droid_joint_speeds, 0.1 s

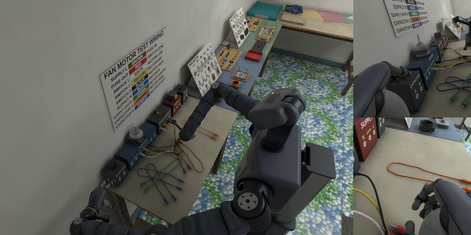R joints 82 39 -119 105 -126 97 15, 493 -295 47, 41 -10 -90, -33 -94 -5, 10, tips 18 29 107, 18 65 108, 7 43 74, -10 40 66, -21 39 59. L joints 64 32 -56 28 132 -85 -75, 637 244 153, -16 -58 -80, -44 76 -47, 96, tips 15 12 123, 21 -106 124, 4 -106 125, -13 -107 122, -28 -104 102. Torso joints 732. Camera 187 613 1166, 25 -66 -70, -93 -37 1

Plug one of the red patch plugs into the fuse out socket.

[-0.12, -0.18, 0.01, -0.07, 0.03, 0.10, 0.17, 0.90, 0.000, 0.000, 0.000, 0.000, 0.000, 0.000, 0.000, 0.000, 0.000, 0.000, 0.000, 0.000, 0.000, 0.000, 0.000, 0.00, 0.00, 0.00, 0.01, 0.00, 0.01, 0.00, 0.00, 0.000, 0.000, 0.000, 0.000, 0.000, 0.000, 0.000, 0.000, 0.000, 0.000, 0.000, 0.000, 0.000, 0.000, 0.000, 0.000]
